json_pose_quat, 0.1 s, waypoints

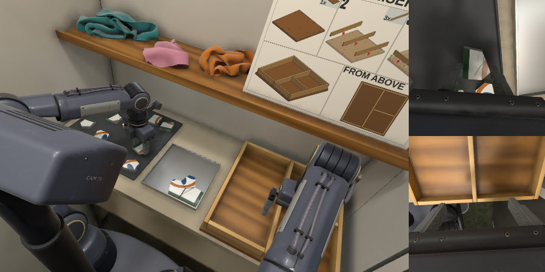R 279 -362 173, 0 0 -100, 0 -100 0, 110. L 400 162 43, 0 0 -100, -32 -95 0, 48. Base. Camera -87 -225 717, 68 21 -70, 41 -91 12
{"right": {"position": [0.279, -0.362, 0.173], "rotation": [0.000, -1.000, 0.001, 0.001], "gripper": 0.110}, "left": {"position": [0.400, 0.162, 0.043], "rotation": [0.001, -0.987, 0.161, -0.002], "gripper": 0.048}, "base": [0.000, 0.000, 0.000]}

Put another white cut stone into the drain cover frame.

{"right": {"position": [0.278, -0.362, 0.173]}, "left": {"position": [0.399, 0.135, 0.044], "rotation": [0.001, -0.949, 0.315, 0.000], "gripper": 0.043}, "base": [0.000, -0.001, 0.000]}
